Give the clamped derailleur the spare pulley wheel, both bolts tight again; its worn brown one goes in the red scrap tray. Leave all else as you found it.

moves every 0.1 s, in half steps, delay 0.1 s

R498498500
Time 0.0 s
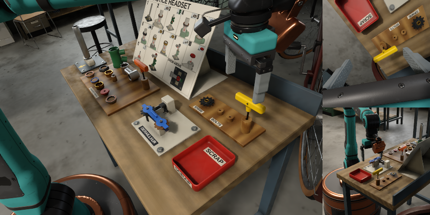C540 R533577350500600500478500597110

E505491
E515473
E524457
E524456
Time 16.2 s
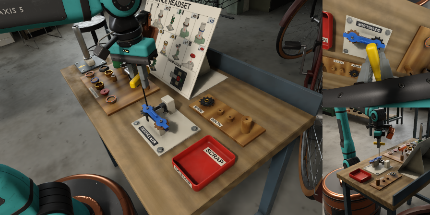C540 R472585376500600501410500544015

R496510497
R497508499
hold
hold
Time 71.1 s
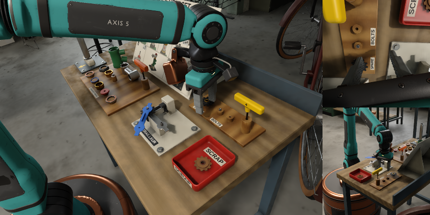C540 R516609377500600499434499425056

R513526566
R506530537
R500524516
hold
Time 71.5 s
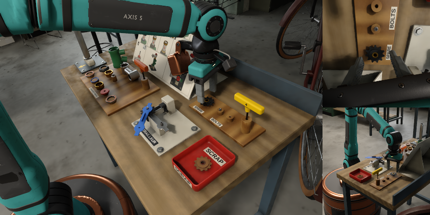C540 R518612389500600500434500425056

R498504501
hold
hold
hold
R497508500
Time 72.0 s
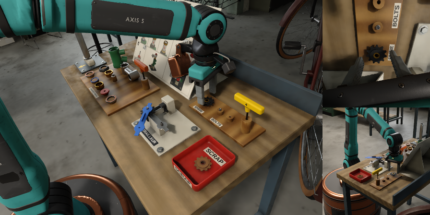C540 R518614390500600500434500425056

R497518500
R497526500
R499526498
hold
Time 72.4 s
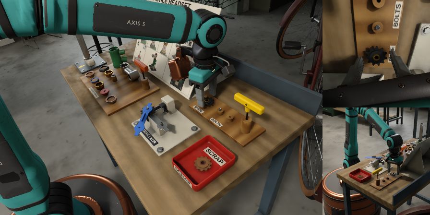C540 R518617390500600500434500425056

hold
hold
R499498498500500500460
R499498498500500500460
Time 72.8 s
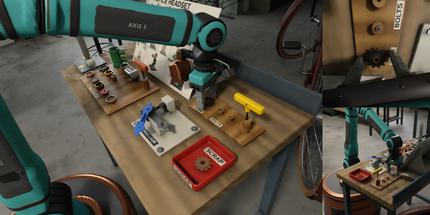C540 R518619390500600500434500425056

R499498498500500500460
R497498500500500500490
R497498500500500500490
R497498500500500500490
R499498498
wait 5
R499486498
R497470497
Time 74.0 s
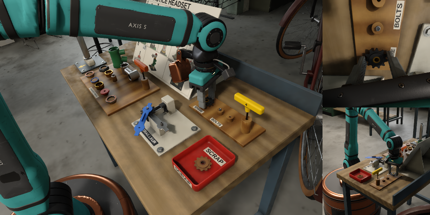C540 R518619390500600500434500425045

R482446486499504498500
R465432472499506498500
R438436448500512500500
R417450430500516500500
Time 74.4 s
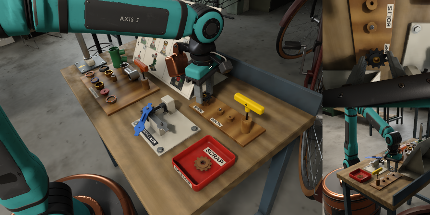C540 R515611388500600500432500426045

R401460412500522500500
R392462404500524500500
R389464402500524500500
R391470406499522501500
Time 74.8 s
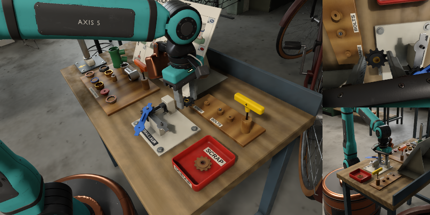C540 R500604374501600501424501435045

R402484421499520502500
R418500439499516502500
R445514460499512502500
R470522476
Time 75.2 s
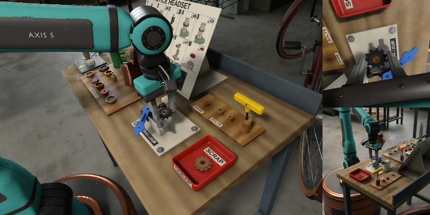C540 R485602362500600500418501443045

R488518489
hold
hold
hold
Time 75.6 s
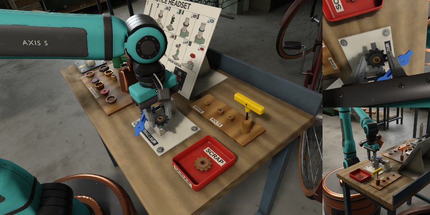C540 R482605360500600500417500445045

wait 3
R500502500
R500506500
R500508500
R500508500
R500508500
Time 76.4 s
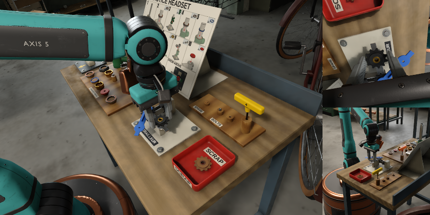C540 R483606360500600500417500445045

R500508500
hold
hold
hold
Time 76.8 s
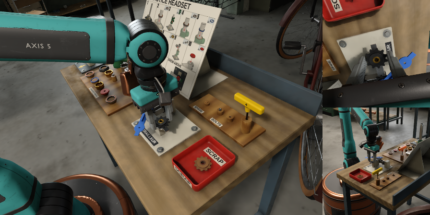C540 R483608360500600500417500445045

R497498501
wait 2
R498502499
R498506499
R498508499
R498506499
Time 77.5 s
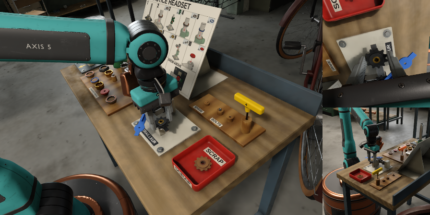C540 R483608360500600500417500445045

hold
hold
R498500499
hold
hold
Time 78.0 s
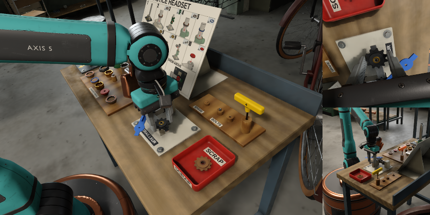C540 R483609360500600500417500445045

hold
R498498499500500500514
R498498499500500500510
hold
hold
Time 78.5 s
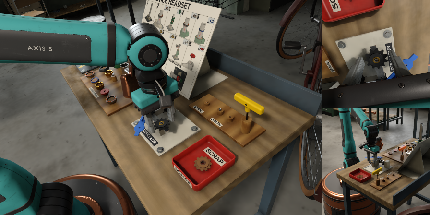C540 R483609360500600500417500445055

R498490499
R497478498
R493462500500506500500
R488448504500516500500
R476448511501536498466
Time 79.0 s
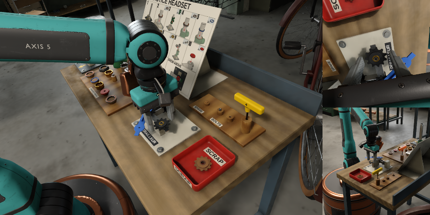C540 R482607359500600500416500445055

R464460516500562500500
R454474520500582500500
R449482526500596500500
R449490524500594500500
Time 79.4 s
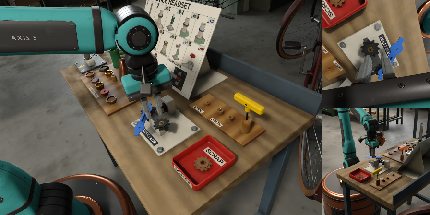C540 R478600362500600500404500471021

R454500523500582500500
R464512517500560500500
R477520512500536500500
R489520506
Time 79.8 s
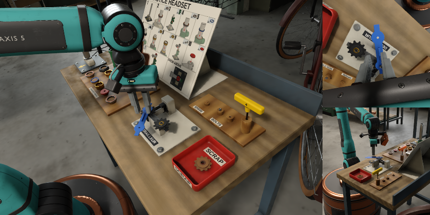C540 R471600366500600500402500518021

hold
R498506500502502500500
hold
R498498499
